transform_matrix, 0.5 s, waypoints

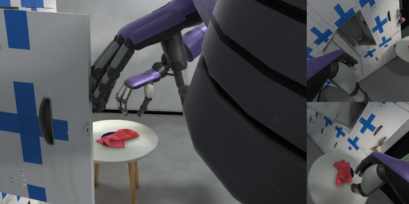R 700 -668 516, 19 7 -98, 93 30 20, 50, tips 26 44 218, 36 120 219, 7 120 219, -22 121 213, -48 124 191. L 662 3 815, 0 0 -100, -100 0 0, 168, tips 26 18 216, 37 -182 218, 7 -183 219, -22 -184 213, -49 -181 180. Camera 681 562 1010, -6 -94 -33, -100 5 6
right matrix: -0.311 0.932 0.188 0.700 0.950 0.302 0.072 -0.668 0.010 0.201 -0.980 0.516; gripper: 0.050; thumb: 0.026 0.044 0.218; index: 0.036 0.120 0.219; middle: 0.007 0.120 0.219; ring: -0.022 0.121 0.213; little: -0.048 0.124 0.191
left matrix: 0.000 -1.000 0.002 0.662 -1.000 0.000 -0.001 0.003 0.001 -0.002 -1.000 0.815; gripper: 0.168; thumb: 0.026 0.018 0.216; index: 0.037 -0.182 0.218; middle: 0.007 -0.183 0.219; ring: -0.022 -0.184 0.213; little: -0.049 -0.181 0.180

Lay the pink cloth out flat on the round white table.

right matrix: -0.424 0.861 0.281 0.736 0.906 0.403 0.131 -0.587 -0.001 0.310 -0.951 0.469; little: -0.048 0.125 0.191
left matrix: 0.000 -1.000 0.000 0.662 -1.000 0.000 0.000 0.003 0.000 0.000 -1.000 0.815
